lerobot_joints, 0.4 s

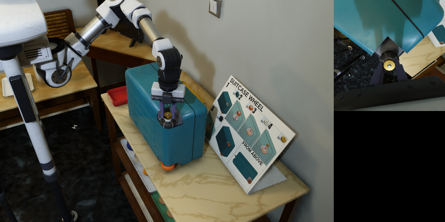R joints -10 125 95 108 57 76 -146, 558 -333 293, -1 1 -100, 82 -58 -1, 28. Torso joints 662. Base. Camera 153 -1120 1006, 36 70 -62, 89 -45 0
{"j1.pos": -10.5, "j2.pos": 125.0, "j3.pos": 95.4, "j4.pos": 107.6, "j5.pos": 56.7, "j6.pos": 76.1, "j7.pos": -145.9, "grip.pos": 26, "t1.pos": 662.4, "forward.pos": 0.0, "left.pos": 0.0, "turn_left.pos": 0.0}

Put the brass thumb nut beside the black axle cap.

{"j1.pos": -10.9, "j2.pos": 123.9, "j3.pos": 94.2, "j4.pos": 107.6, "j5.pos": 57.6, "j6.pos": 77.3, "j7.pos": -147.1, "grip.pos": 21, "t1.pos": 662.7, "forward.pos": 0.0, "left.pos": 0.0, "turn_left.pos": 0.0}
